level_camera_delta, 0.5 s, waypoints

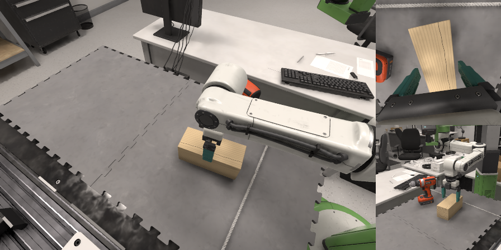R 77 469 286, 0 100 0, -38 0 -92, 94. Camera 574, 0 80 60, 100 0 0

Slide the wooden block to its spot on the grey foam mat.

R497564501500499500500
